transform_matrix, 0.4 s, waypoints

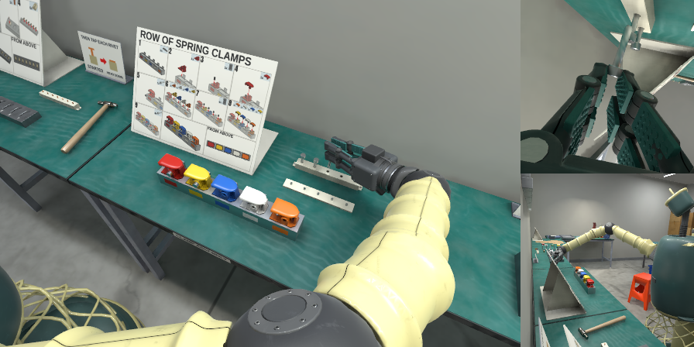R 883 -369 113, 19 94 -29, -98 20 -1, 12. Base. Camera 377 -571 637, 48 42 -77, 67 -74 1
matrix: -0.043 -0.981 0.192 0.883 -0.285 0.196 0.938 -0.369 -0.958 -0.015 -0.288 0.113; gripper: 0.012
base: 0.000 0.000 0.000

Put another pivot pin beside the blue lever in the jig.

matrix: 0.133 -0.976 -0.170 0.817 -0.549 -0.216 0.808 -0.347 -0.825 -0.014 -0.565 0.155; gripper: 0.007
